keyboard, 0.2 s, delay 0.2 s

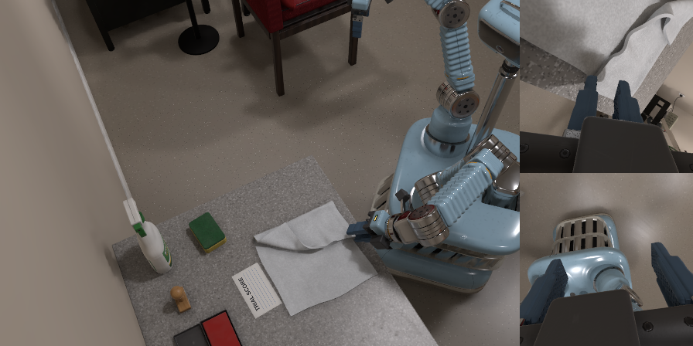R 215 1227 1364, 0 100 0, 34 0 94, 94. L 126 1235 604, -64 71 30, -64 -71 31, 22. Camera 2188, -8 84 54, 100 10 0

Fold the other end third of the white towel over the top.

L> a1 r5 k1 e1 l1 z3
